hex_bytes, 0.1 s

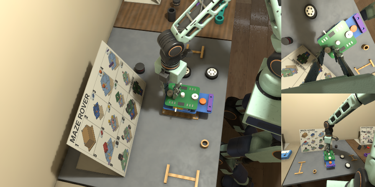R 32 1025 634, 0 100 1, 81 0 -59, 33. Base. Camera 1140, -7 85 52, 100 8 0

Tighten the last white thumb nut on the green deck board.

8037FF8088077FE5A4C41800800800
